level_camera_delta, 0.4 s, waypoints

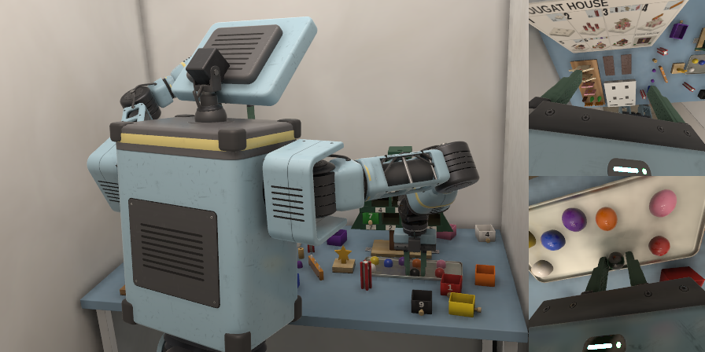R 365 747 1464, 0 100 0, 96 0 -29, 30. L -120 352 1784, 0 100 0, 83 0 -55, 110. Base. Camera 765, -2 28 96, 100 8 0

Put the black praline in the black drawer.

R500500500500500500494 L500500500 B500500500
